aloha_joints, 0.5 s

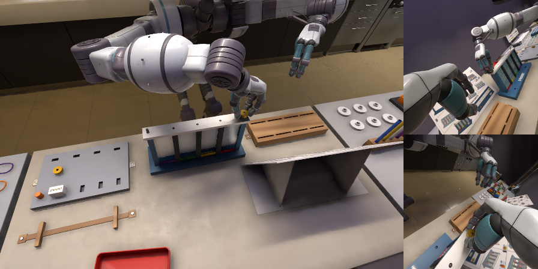R joints -42 136 95 87 128 -80 -51, 752 -127 199, -1 2 -100, -12 99 2, 21, tips 21 35 153, 30 75 154, 6 78 155. L joints 145 67 -89 125 88 -39 21, 681 124 244, 32 -32 -89, -62 64 -45, 31, tips 21 -32 153, 30 -83 155, 6 -84 155. Torso joints 284. Camera 1136 -459 669, -57 27 -78, 41 91 2
[2.536, 1.172, -1.558, 2.176, 1.531, -0.681, 0.364, 0.26, 0.021, -0.032, 0.153, 0.030, -0.083, 0.155, 0.006, -0.084, 0.155, -0.726, 2.377, 1.659, 1.513, 2.242, -1.399, -0.891, 0.17, 0.021, 0.035, 0.153, 0.030, 0.075, 0.154, 0.006, 0.078, 0.155, 0.284]

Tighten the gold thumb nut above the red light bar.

[2.538, 1.171, -1.556, 2.176, 1.532, -0.684, 0.366, 0.26, 0.021, -0.032, 0.153, 0.030, -0.083, 0.155, 0.006, -0.083, 0.155, -0.589, 2.254, 1.516, 1.780, 1.897, -1.065, -0.103, 0.04, 0.023, 0.051, 0.149, 0.030, 0.066, 0.151, 0.006, 0.070, 0.152, 0.283]
